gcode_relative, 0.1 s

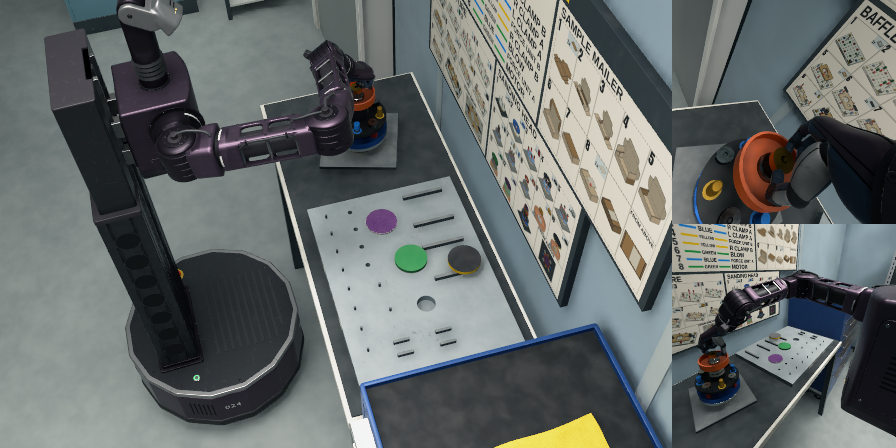R 516 79 187, 0 4 -100, 92 40 1, 14, tips 15 20 91, 14 56 92, 5 37 54, -8 36 48, -18 35 44. Base. Camera 131 -1399 1577, 12 61 -78, 96 -28 -7

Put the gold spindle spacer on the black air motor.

G91 G1 X0.1 Y0.2 Z-0.9 A0.0 B0.0 C0.0 S0.0
